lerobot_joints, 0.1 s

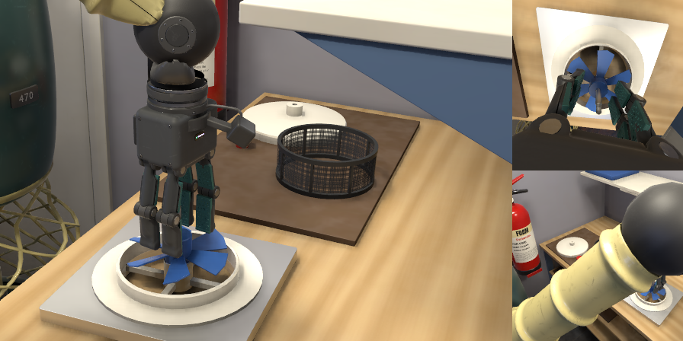R joints 149 26 21 111 -43 -53 36, 683 -229 843, 0 -1 -100, 0 -100 1, 53. Torso joints 405. Camera 1094 -802 1242, -44 80 -42, 87 49 4
{"j1.pos": 149.1, "j2.pos": 26.2, "j3.pos": 21.3, "j4.pos": 111.4, "j5.pos": -42.7, "j6.pos": -53.4, "j7.pos": 35.5, "grip.pos": 48, "t1.pos": 405.3}

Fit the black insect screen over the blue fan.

{"j1.pos": 151.4, "j2.pos": 26.2, "j3.pos": 22.1, "j4.pos": 110.2, "j5.pos": -40.7, "j6.pos": -56.7, "j7.pos": 34.3, "grip.pos": 48, "t1.pos": 405.4}
